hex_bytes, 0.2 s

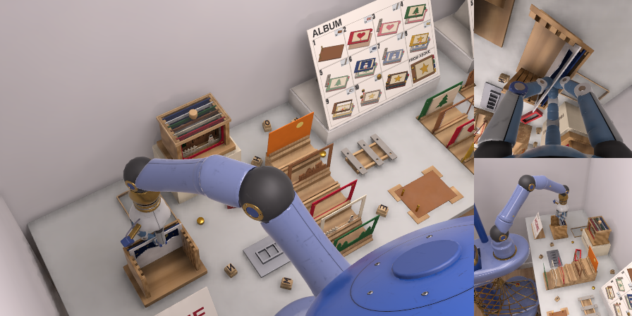R -202 1283 718, 0 100 -3, -55 2 84, 0, tips 0 -9 146, 5 3 146, -6 3 146. Base. Camera 1424, 0 80 60, 100 0 0

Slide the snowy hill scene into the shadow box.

7FB7FE80A800800800FFF80077084B8C187488374687087E800800800
